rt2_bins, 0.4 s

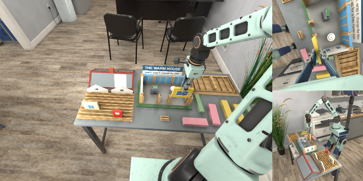R 479 -91 174, 0 0 -100, 100 1 0, 13. Base. Camera -4 141 729, 63 5 -78, 7 -100 0

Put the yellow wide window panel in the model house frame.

0 127 128 123 128 128 128 255 128 128 128
